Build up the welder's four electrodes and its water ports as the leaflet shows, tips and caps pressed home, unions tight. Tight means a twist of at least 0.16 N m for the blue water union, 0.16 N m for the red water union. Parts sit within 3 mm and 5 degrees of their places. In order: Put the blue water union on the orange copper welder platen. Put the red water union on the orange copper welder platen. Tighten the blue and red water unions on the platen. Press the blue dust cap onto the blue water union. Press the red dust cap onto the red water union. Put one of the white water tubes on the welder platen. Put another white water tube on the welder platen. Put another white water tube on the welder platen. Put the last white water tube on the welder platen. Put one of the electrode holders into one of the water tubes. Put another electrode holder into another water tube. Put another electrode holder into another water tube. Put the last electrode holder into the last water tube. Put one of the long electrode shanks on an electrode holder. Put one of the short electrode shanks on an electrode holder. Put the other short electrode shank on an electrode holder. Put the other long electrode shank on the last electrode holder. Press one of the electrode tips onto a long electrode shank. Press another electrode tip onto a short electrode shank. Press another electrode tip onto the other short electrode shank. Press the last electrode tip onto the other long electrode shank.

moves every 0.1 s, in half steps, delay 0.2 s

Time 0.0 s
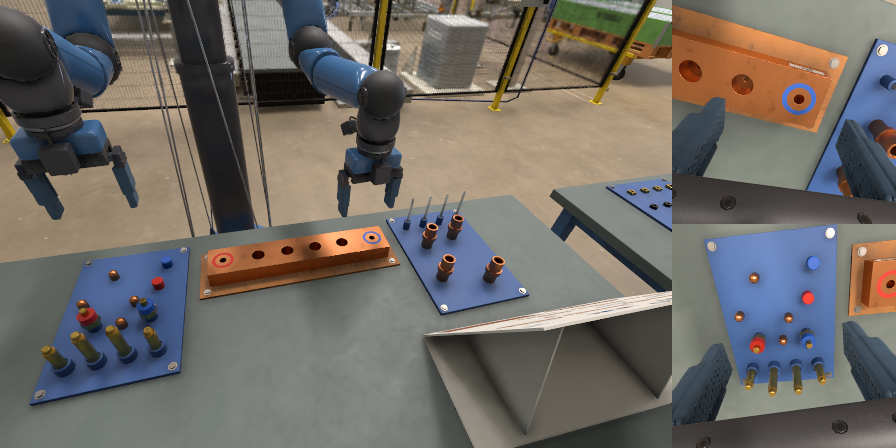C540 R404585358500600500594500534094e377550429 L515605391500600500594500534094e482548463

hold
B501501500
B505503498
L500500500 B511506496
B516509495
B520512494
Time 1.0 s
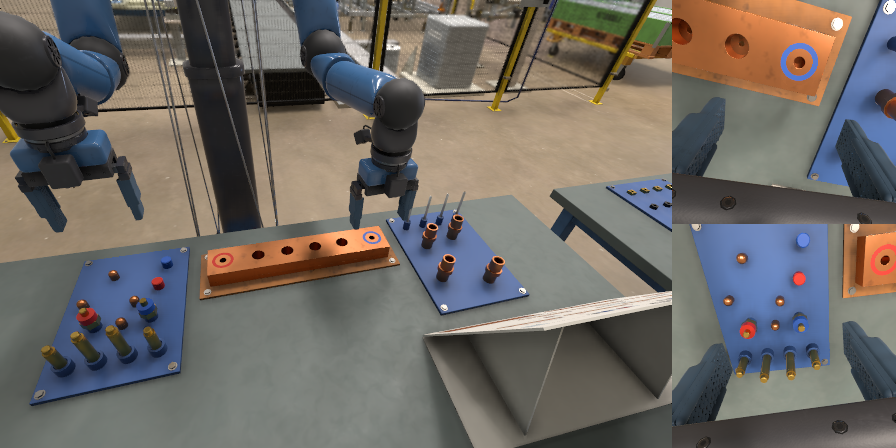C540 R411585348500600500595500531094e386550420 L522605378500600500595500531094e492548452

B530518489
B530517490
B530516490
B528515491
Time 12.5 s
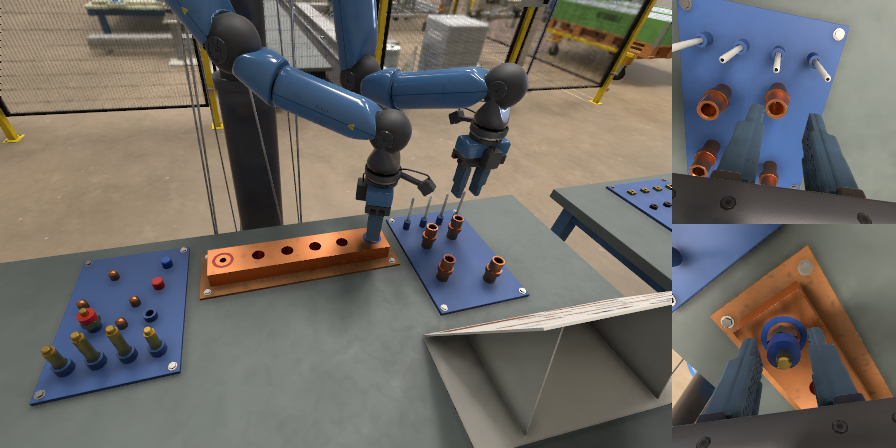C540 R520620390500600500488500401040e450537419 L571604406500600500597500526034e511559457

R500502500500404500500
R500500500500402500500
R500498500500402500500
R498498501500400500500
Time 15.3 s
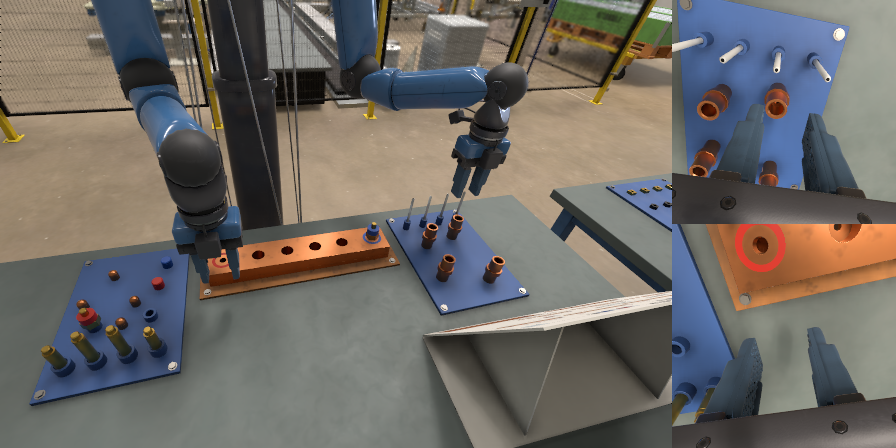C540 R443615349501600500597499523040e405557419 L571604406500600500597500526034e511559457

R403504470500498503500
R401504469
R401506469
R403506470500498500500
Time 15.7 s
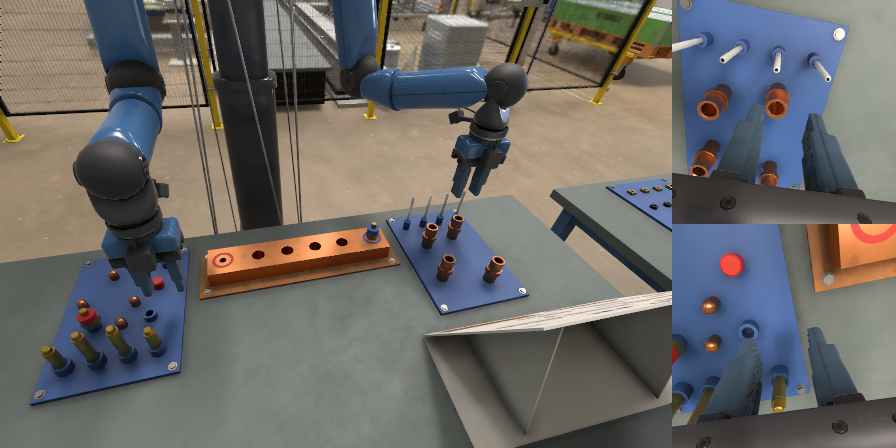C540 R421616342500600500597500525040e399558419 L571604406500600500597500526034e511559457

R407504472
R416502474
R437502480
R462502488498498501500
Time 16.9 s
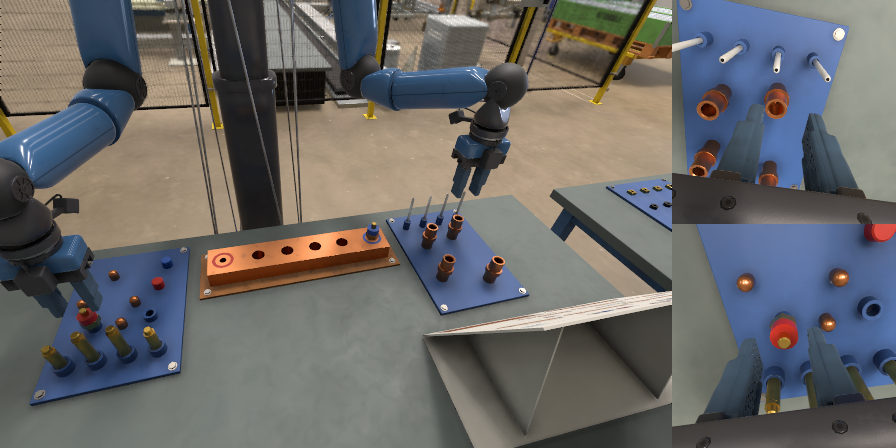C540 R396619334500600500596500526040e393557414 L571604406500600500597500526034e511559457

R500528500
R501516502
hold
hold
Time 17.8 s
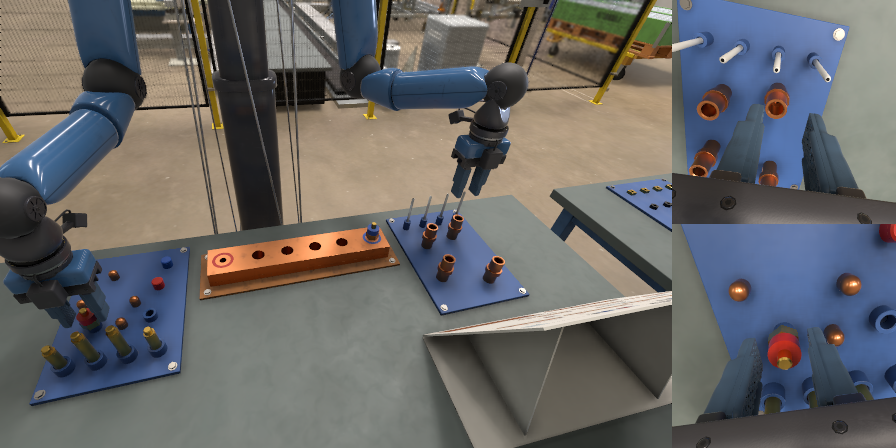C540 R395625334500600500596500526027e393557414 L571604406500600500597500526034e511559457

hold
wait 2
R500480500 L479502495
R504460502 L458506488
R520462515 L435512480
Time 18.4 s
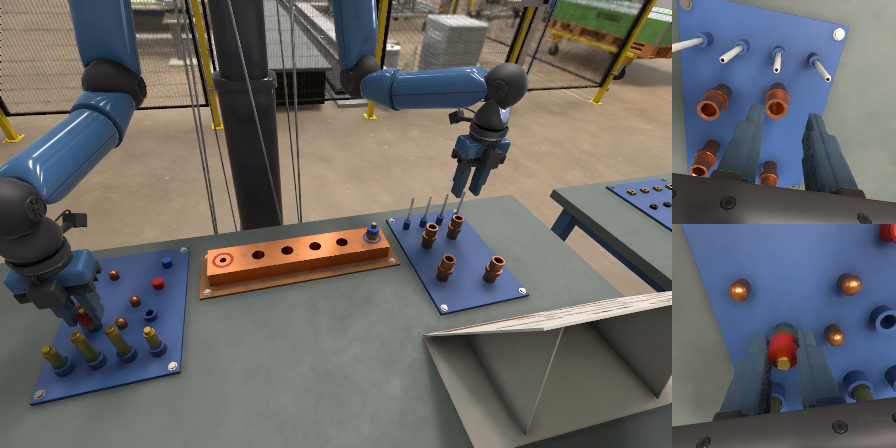C540 R395624335500600500596500526025e393557414 L569604406500600500597500526034e510559458

R542474532 L416514474500498500500
R565486547 L406514470
R581492560 L403516470
R587496566 L402518468
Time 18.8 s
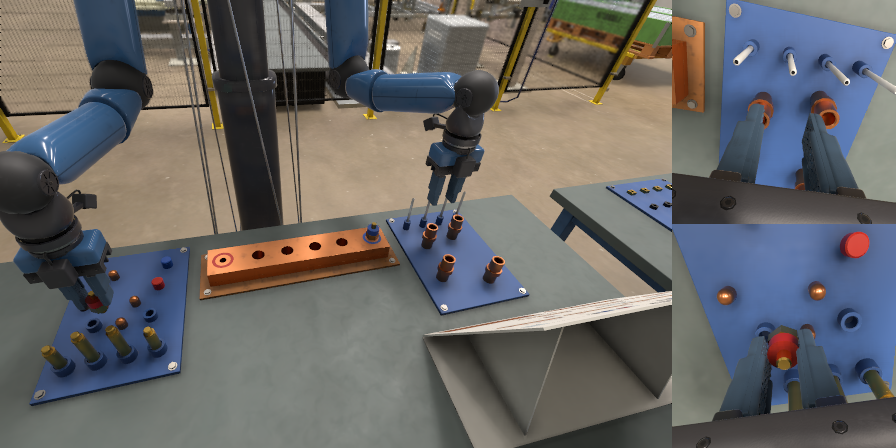C540 R404618341500600500596500526025e395558421 L552607400500600501596500526034e503561462

R589496565 L403516470
R589498565 L406516470
R587498566 L414514472
R584496561 L436510479
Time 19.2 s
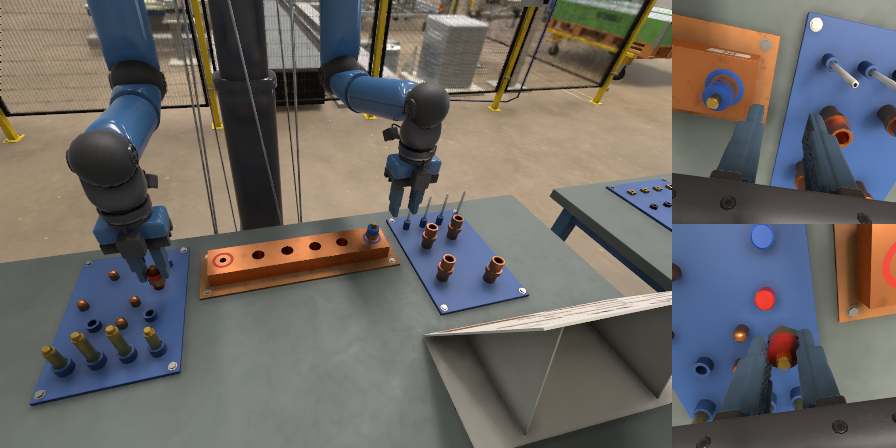C540 R424617355500600499596501526025e397560431 L530611393501600501596499526034e499561466

R579496557 L458506485
R561498545 L480504492
R539498529
R519500513
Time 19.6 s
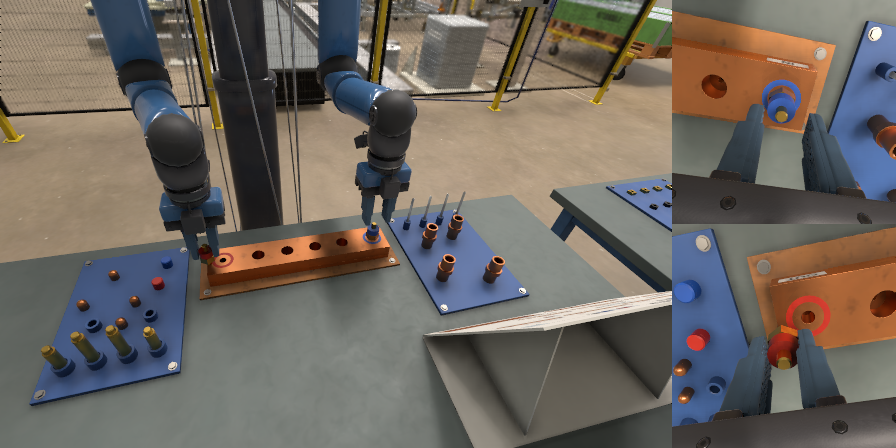C540 R441616368500600499596500526025e397561435 L520612390500600501596499526034e498561466

R505500504 L500498500
hold
hold
R500502500
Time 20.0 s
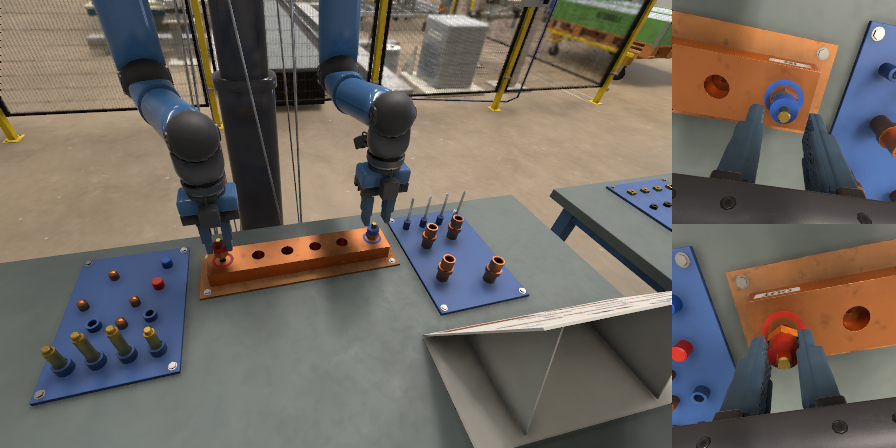C540 R443616369500600500596500526025e397561435 L520612390500600500596500526034e498561466

R502508499
R502510499
R500512500
R498512501
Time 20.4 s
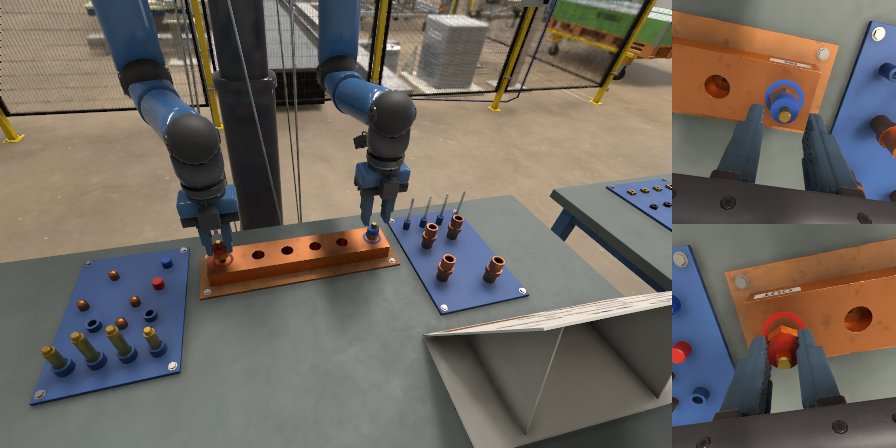C540 R443618369500600500596500526025e398561435 L520612390500600500596500526034e498561466

R498510501500508500500
R500504500500542500500
R500502500500576500500
R500502500500590500500
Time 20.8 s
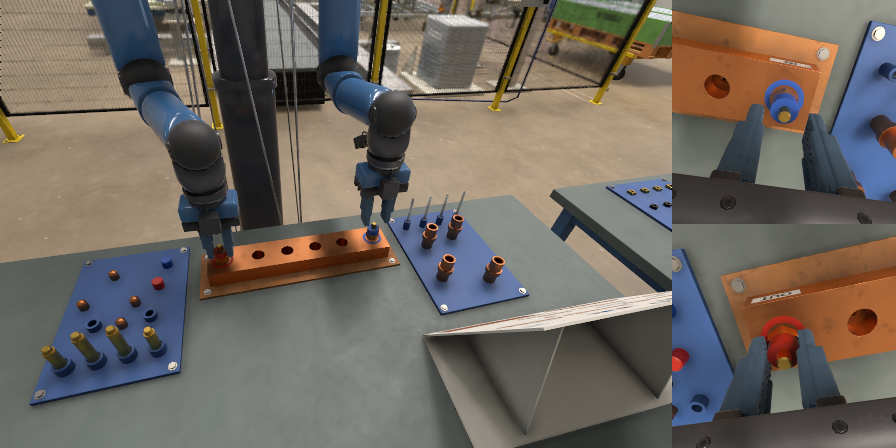C540 R443620369500600500599500512025e398561435 L520612390500600500596500526034e498561466

R500502500500594500500
R500502500500594500500
R500502500500596500500
R500502500500596500500
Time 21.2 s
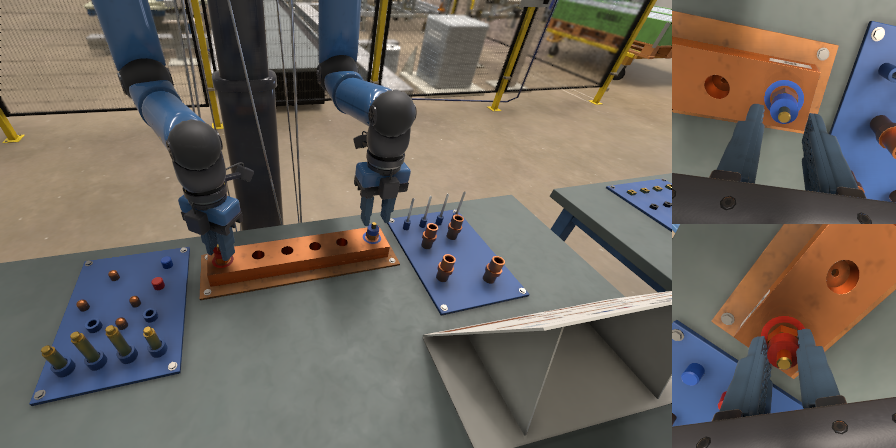C540 R443620369500600500583500445025e398561435 L520612390500600500596500526034e498561466

R500502500500594500500
R498502501500594500500
R498502501500596500500
R498502501500594500500
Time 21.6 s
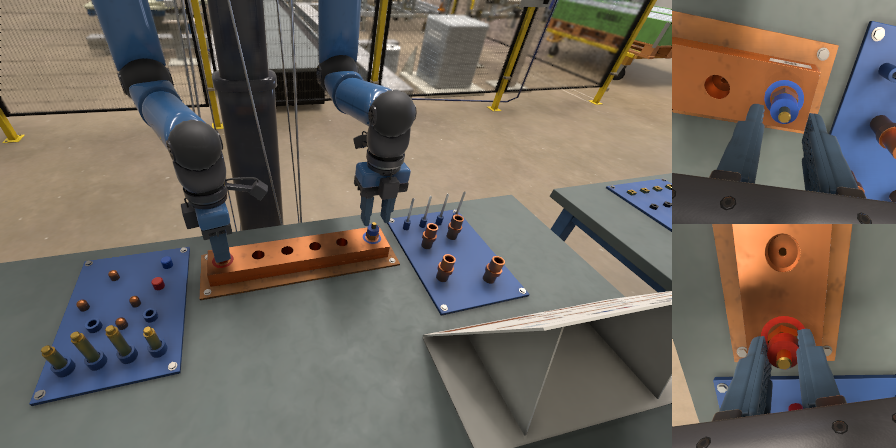C540 R443620369500600500525500403025e398561435 L520612390500600500596500526034e498561466

R498502501500594500500
R498502501500594500500
R498502501500588500500
R498502501500556500500
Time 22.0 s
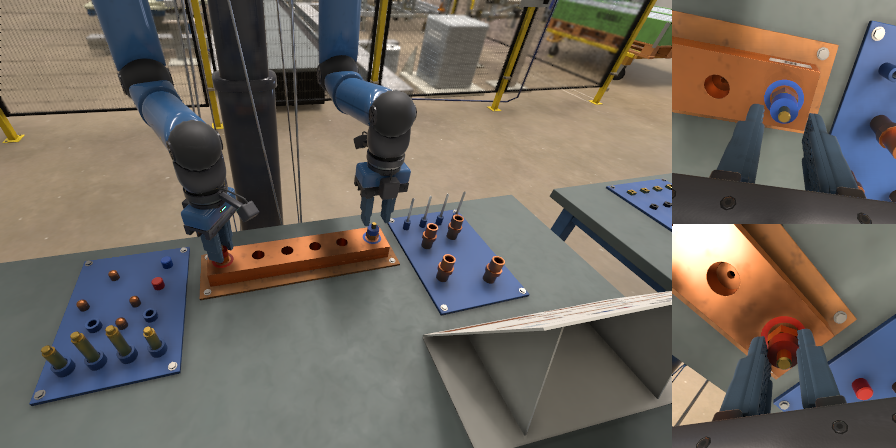C540 R443620369500600500454500411025e398561435 L520612390500600500596500526034e498561466

hold
hold
hold
R498502501500500500510
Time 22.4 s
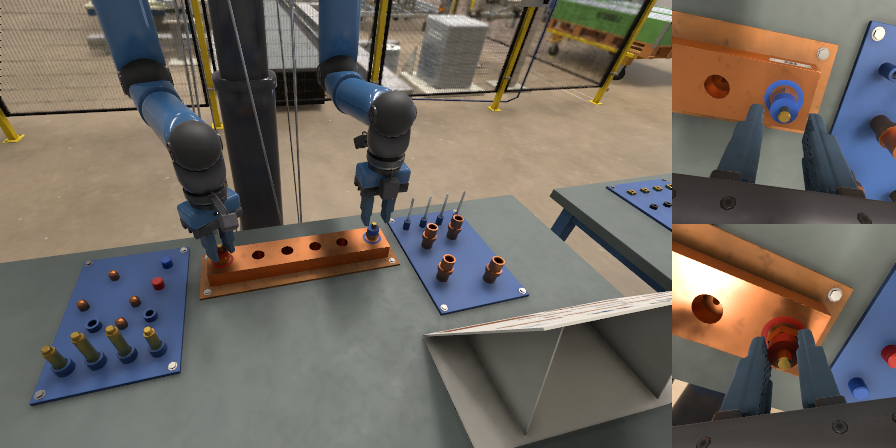C540 R443620369500600500433500426025e398561435 L520612390500600500596500526034e498561466

R498502501500500500509
hold
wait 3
R500498500500474500500 L500510500
R500498500500430500500 L500526503
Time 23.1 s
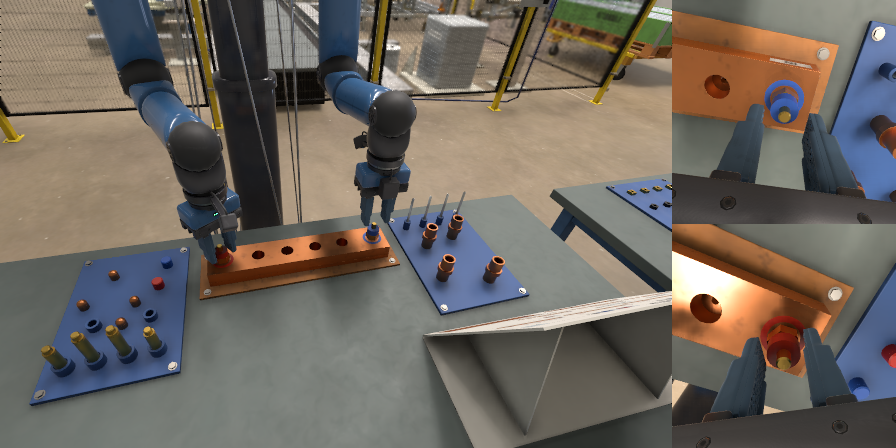C540 R443620369500600500433500426034e398561435 L520612390500600500596500526034e498561466

R502500499500402500500 L500534503
R500500500500394500500 L500532500
R500500500500392500500 L500522500499476498500
R500500500500392500500 L500510500499432498500
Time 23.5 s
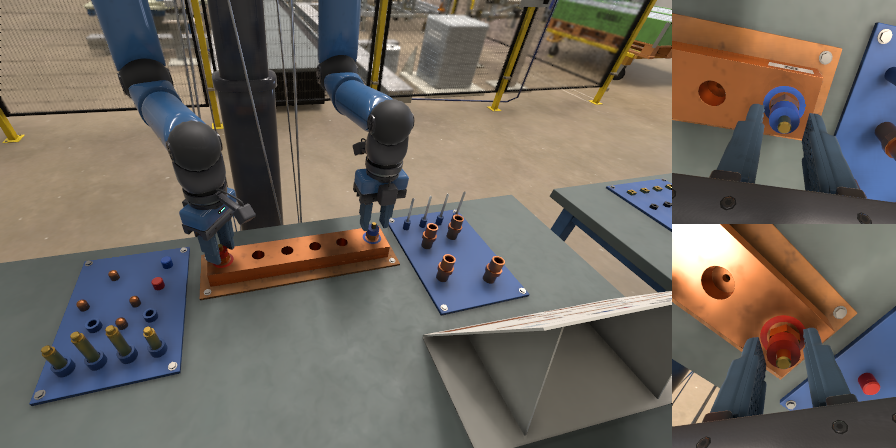C540 R443620369500600500483500402034e398561435 L520618390500600501596500526034e498561467

R500500500500394500500 L500502500498402501500
R500498500500394500500 L500498500498392501500
R500498500500392500500 L498498501500392500500
R500500500500392500500 L498500501500392500500
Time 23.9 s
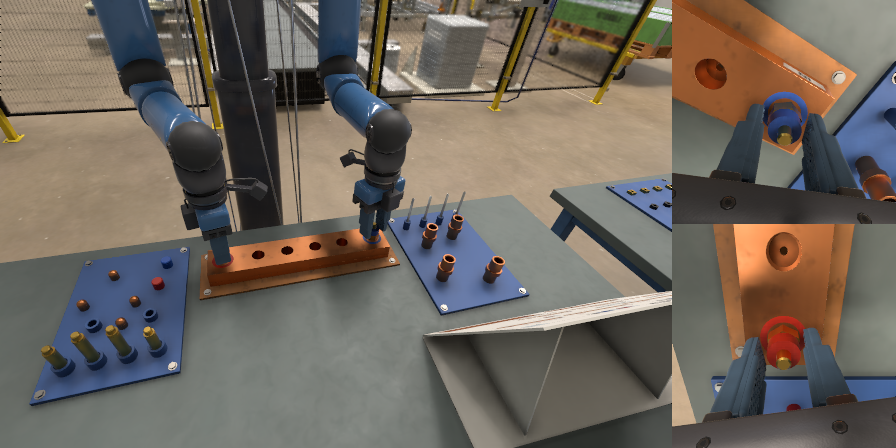C540 R443620369500600500561500421034e398561435 L520620390500600500568500573034e498561467

R500500500500392500500 L500500500500392500500
R498500501501394502500 L500500500500392500500
R498500501501394502500 L500500500498392501500
R501500502500392500500 L500500500498392501500
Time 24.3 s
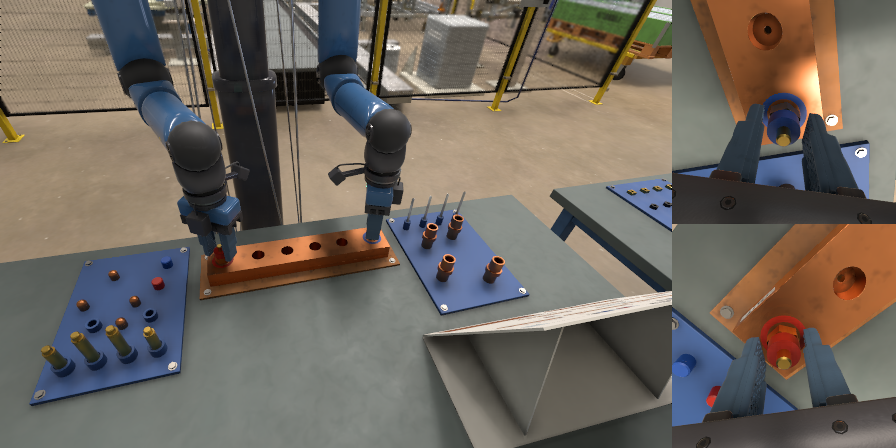C540 R443620369500600500600500492034e398561435 L520620390500600500491500600034e498561467

R501500502500392500500 L500498500500392500500
R500500500500392500500 L500498500500392500500
R500498500500394500500 L500500500500392500500
R500498500500392500500 L500500500500392500500
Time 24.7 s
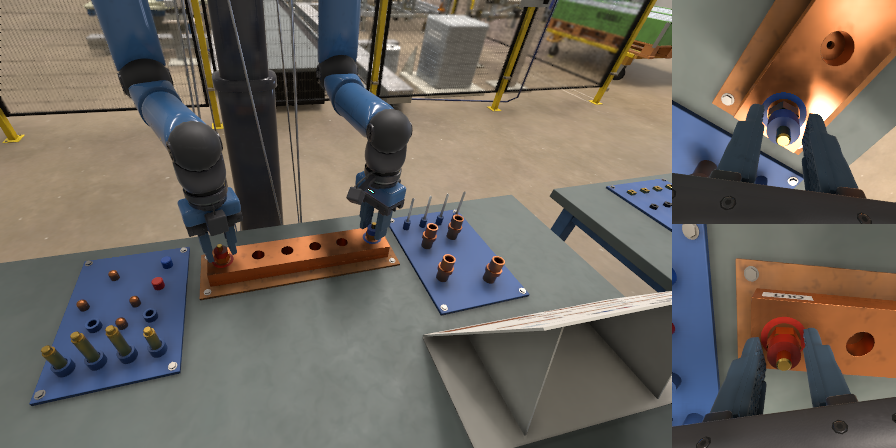C540 R443620369500600500574500568034e398561435 L520620390500600500420500561034e498561467

R500500500500392500500 L500500500500418500500
R500500500500392500500 L500500500500462500500
R500500500500394500500
R500500500500394500500
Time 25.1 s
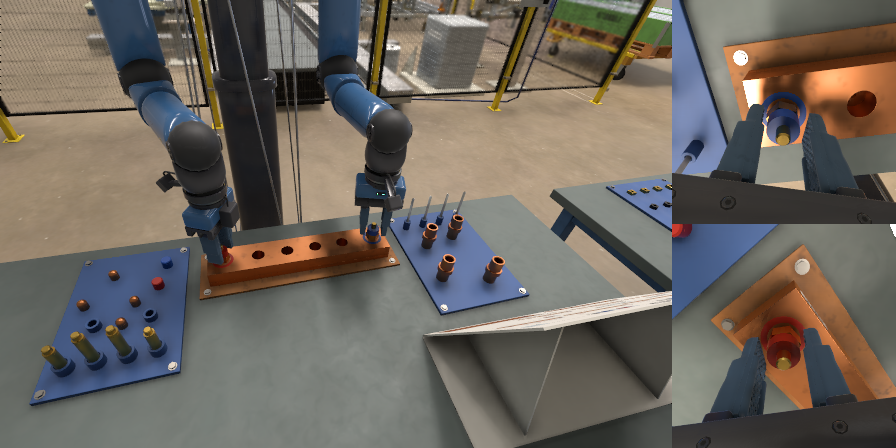C540 R443620369500600500500500600034e398561435 L520620390500600500400500497034e498561467

R500500500500392500500 L500498500500500500500
R500500500500392500500
R500498500500394500500
R500498500500392500500
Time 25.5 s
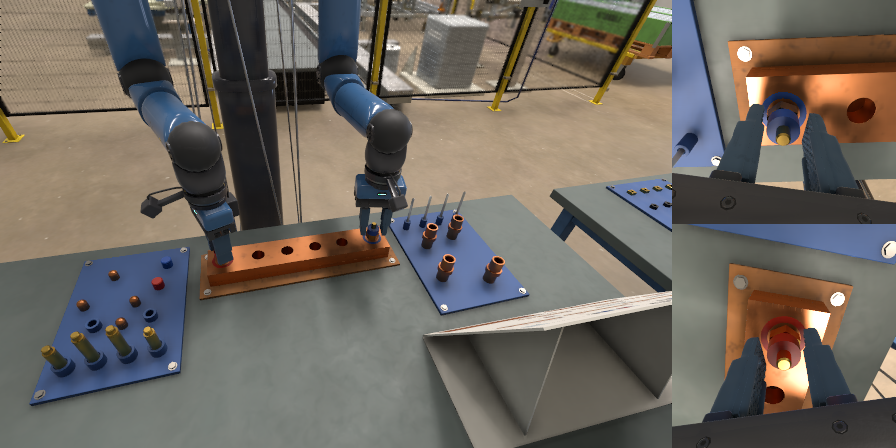C540 R443620369500600500426500567034e398561435 L520620390500600500400500496034e498561467

R500500500500392500500
R498500501500392500500
R498500501500418500500
R500500500500462500500
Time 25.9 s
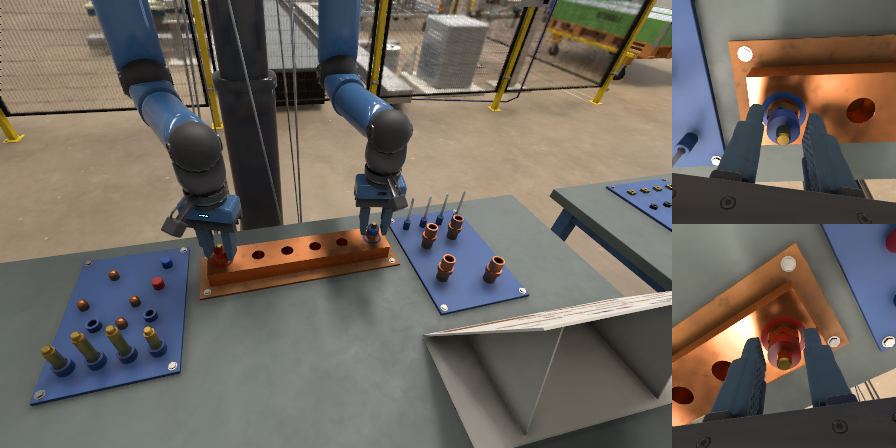C540 R443620369500600500400500491034e398561435 L520620390500600500400500496034e498561467

hold
hold
R500500500500500500476 L498500501500500500476
hold
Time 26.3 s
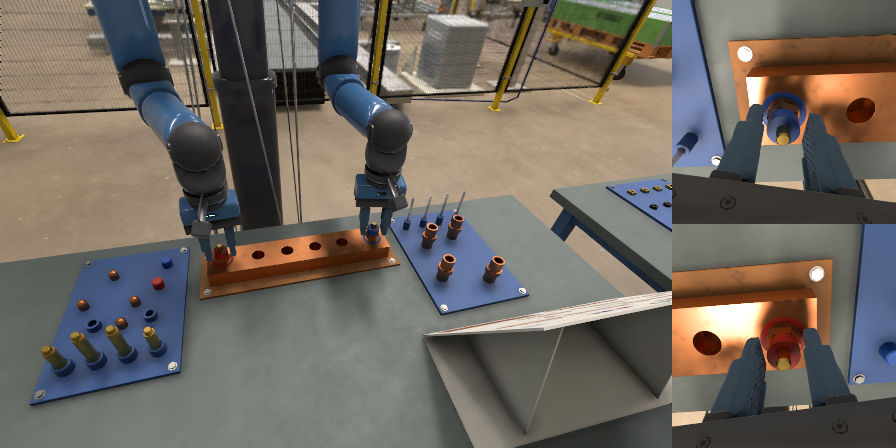C540 R443620369500600500407500464034e398561435 L520620390500600500400500496034e498561467

hold
hold
hold
hold
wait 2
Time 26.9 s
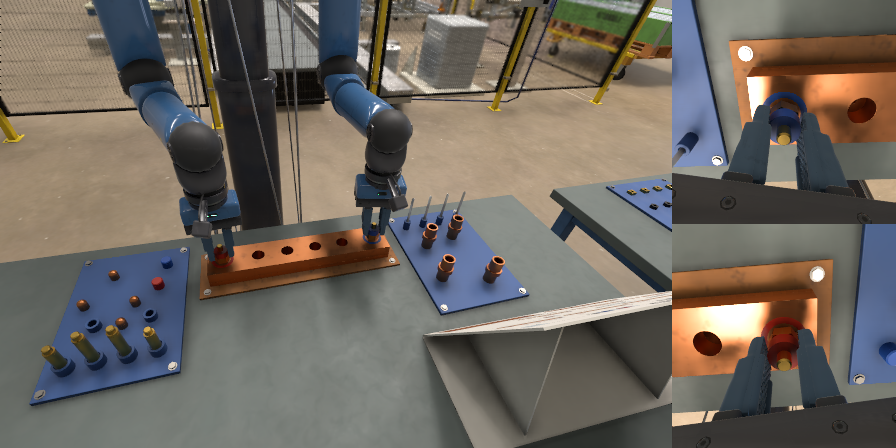C540 R443620369500600500407500464025e398561435 L520620390500600500400500496025e498561467

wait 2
R498498501500548500500 L498500501500546500500
R498498501500594500500 L498500501500592500500
R498498501500606500500 L498500501500608500500
R498498501500606500500 L498500501500608500500
R500498500500608500500 L498500501500608500500
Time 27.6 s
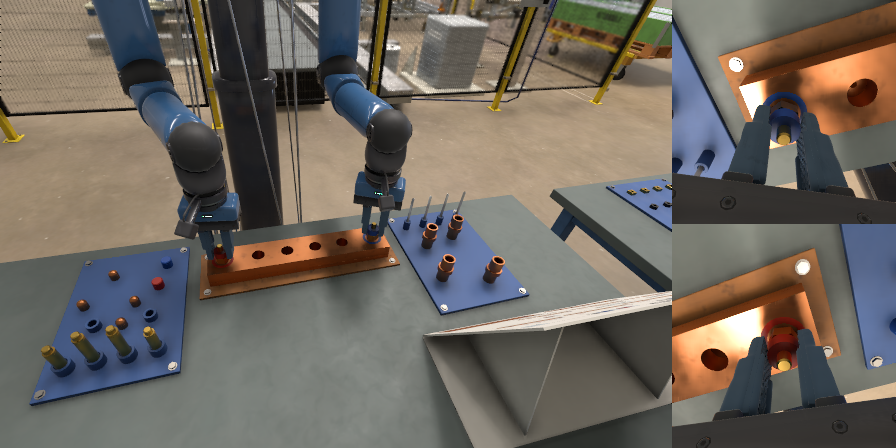C540 R443620369500600500400500509025e398561435 L520620390500600500408500540025e498561467

R501498502498608501500 L498500501500608500500
R500498500498608501500 L498500501500608500500
R500498500500608500500 L498500501500608500500
R500498500500608500500 L498500501500608500500
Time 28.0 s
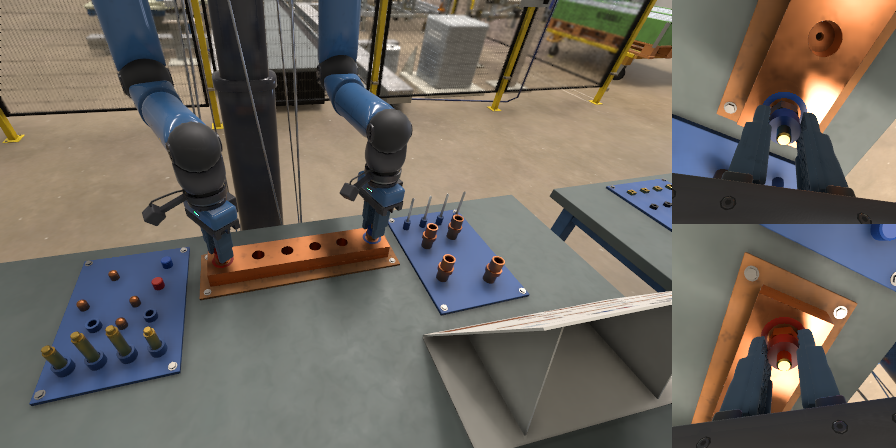C540 R443620369500600500439500580025e398561435 L520620390500600500468500595025e498561467

R500498500500608500500 L498500501500608500500
R500498500500608500500 L498500501502608499500
R500498500500608500500 L498500501502608499500
R500498500500608500500 L498500501500608500500
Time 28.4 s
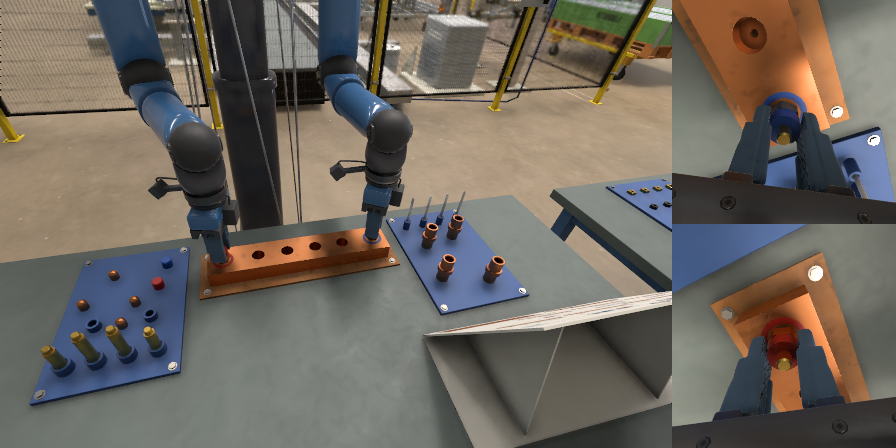C540 R443620369500600500518500598025e398561435 L520620390500600500548500588025e498561467

R500498500500608500500 L498500501500608500500
R500498500500608500500 L498500501502608499500
R500500500500608500500 L498500501502608499500
R500500500498608501500 L498500501500608500500
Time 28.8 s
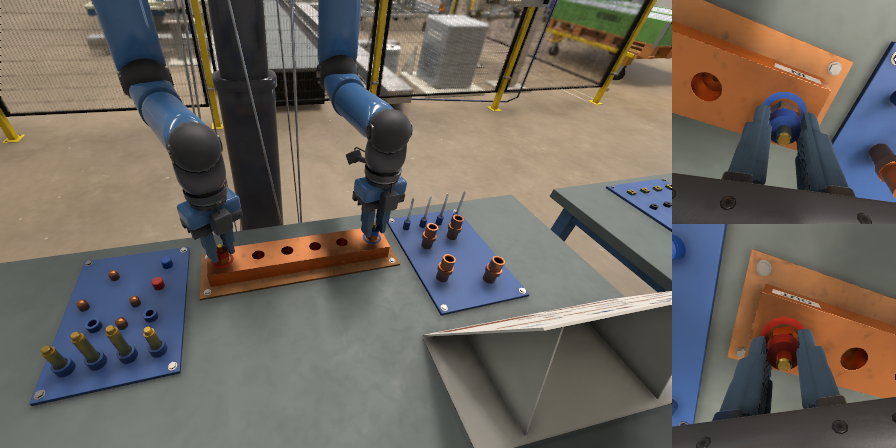C540 R443621369500600500585500553025e398561435 L520620390500600500597500523025e498561467

R500500500498608501500 L498500501500608500500
R500500500500608500500 L498500501502608499500
R499500498500608500500 L498500501500608500500
R499500498500608500500 L498500501500608500500
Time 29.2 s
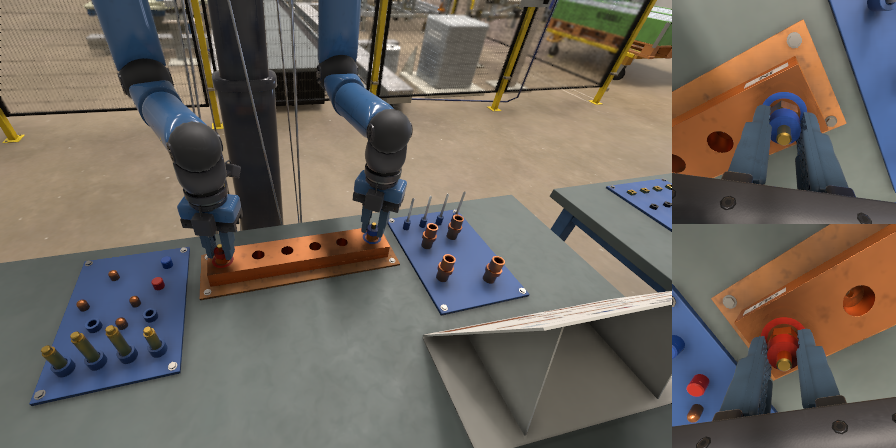C540 R443621369500600500596500473025e398561435 L520620390500600500582500443025e498561467

R499500498500608500500 L498500501500608500500
R499500498500608500500 L498500501500608500500
R500500500500608500500 L498500501502608499500
R498500501500608500500 L498500501500608500500
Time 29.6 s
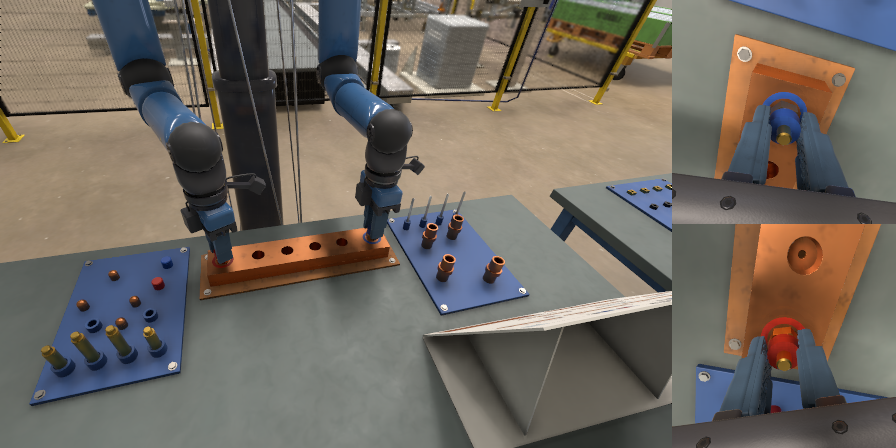C540 R443621369500600500544500410025e398561435 L520620390500600500513500401025e498561467

R498500501500608500500 L498500501500608500500
R498500501500608500500 L498500501500608500500
R498500501500600500510 L498500501500600500510
R498500501500562500509 L498500501500562500509
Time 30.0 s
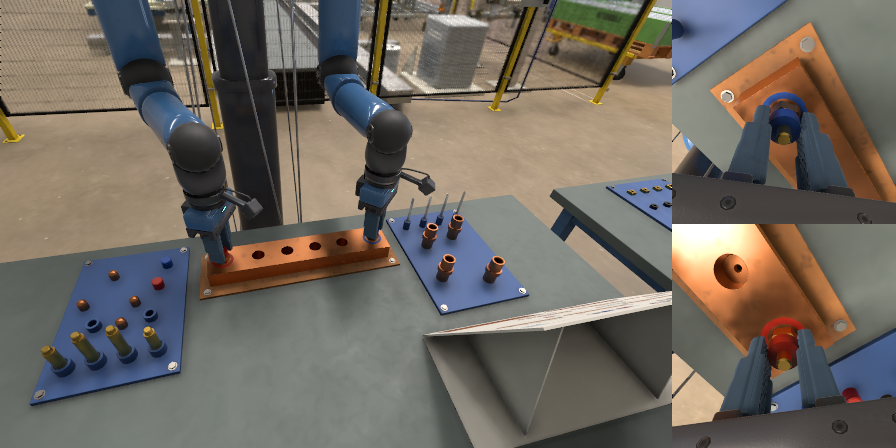C540 R443621369500600500464500407025e398561435 L520620390500600500436500423025e498561467

R498498501500520500500 L498500501500520500500
hold
R500500500500500500500
R500500500
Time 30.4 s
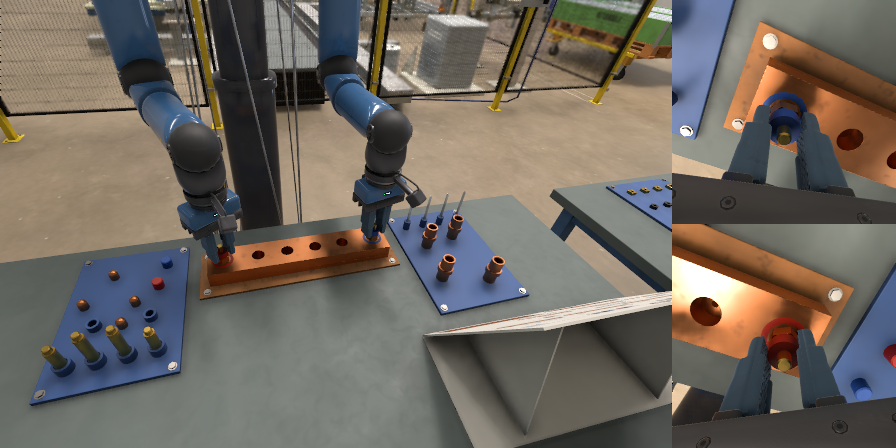C540 R443621369500600500432500427035e397561435 L520620390500600500412500453031e498561467

hold
L502500499
hold
hold
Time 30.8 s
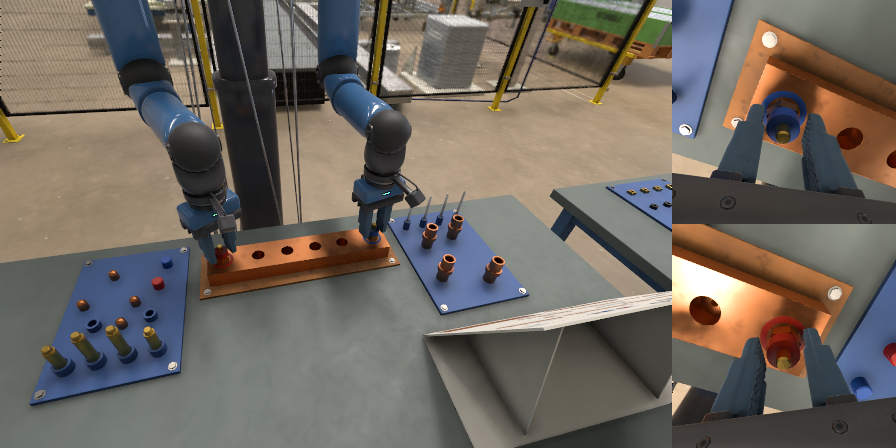C540 R443621369500600500432500427034e398561435 L520621390500600500412500452034e498561467

hold
R500500500500454500500 L500498500500454500500
R500500500500408500500 L500498500500408500500
R500500500500394500500 L500500500500394500500
R500498500500392500500 L500500500500392500500
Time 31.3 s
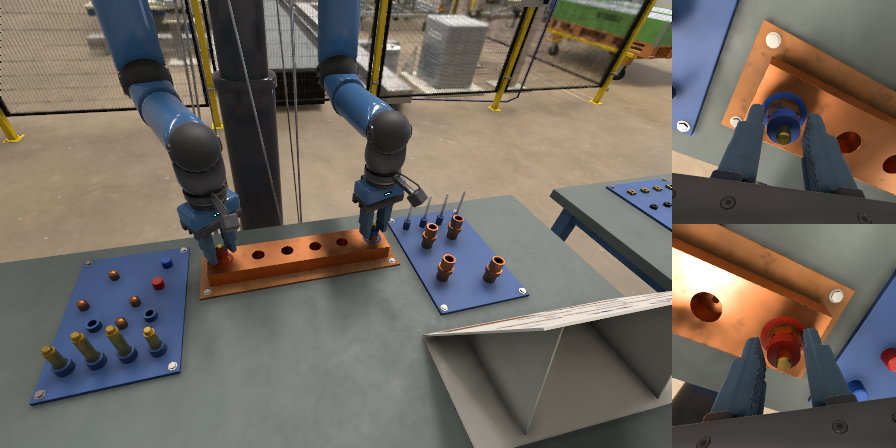C540 R443621369500600500451500413034e398561435 L520620390500600500426500432034e498561467

R500498500500392500500 L500500500500392500500
R500500500500392500500 L500500500500392500500
R500500500500392500500 L500500500500392500500
R500500500500392500500 L500498500500392500500
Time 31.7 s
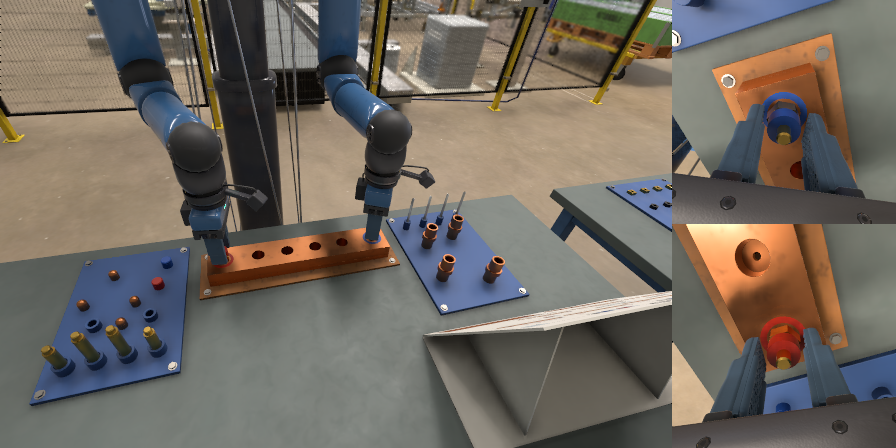C540 R443621369500600500532500405034e398561435 L520621390500600500500500400034e498561467

R500500500500392500500 L498498501500394500500
R500500500500392500500 L498500501500392500500
R498498501500392500500 L500500500500392500500
R498498501500392500500 L500500500500392500500
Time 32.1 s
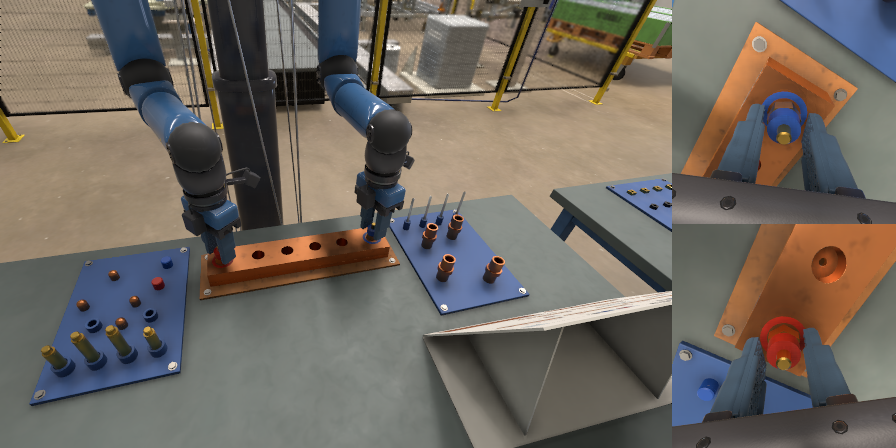C540 R443621369500600500592500460034e398561435 L520620390500600500574500433034e498561467

R500500500500392500500 L500500500500392500500
R500500500500392500500 L500500500500392500500
R500500500500392500500 L500498500500392500500
R501500502500392500500 L500498500500392500500
